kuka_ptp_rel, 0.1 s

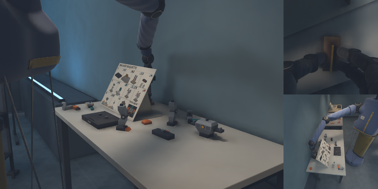R joints 84 17 -120 48 -58 15 102, 1006 -232 38, 5 3 -100, 90 43 6, 21, tips 0 -23 177, 15 21 178, -15 21 178. Torso joints 857. Base. Camera -618 -716 437, 93 30 -21, 31 -95 0

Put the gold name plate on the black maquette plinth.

PTP_REL {A1 0.06, A2 0.06, A3 0.04, A4 0.09, A5 -0.05, A6 -0.03, A7 0.00}
GRIP(12.9)
SET_thumb({thumb_x 0.0, thumb_y 1.6, thumb_z 0.0})
SET_index({index_x 0.0, index_y -1.6, index_z 0.0})
SET_middle({middle_x 0.0, middle_y -1.6, middle_z 0.0})
